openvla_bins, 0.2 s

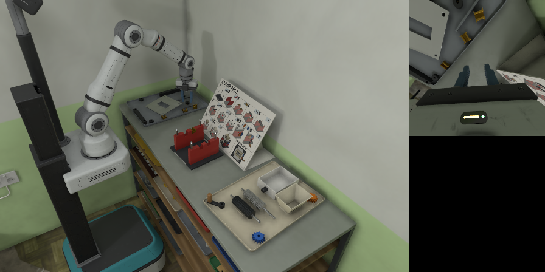R -95 -201 1762, 0 80 59, 98 11 -15, 36. Base. Camera 1018, 0 -80 -60

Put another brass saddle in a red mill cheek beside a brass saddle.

141 110 162 128 106 112 82 128 128 128
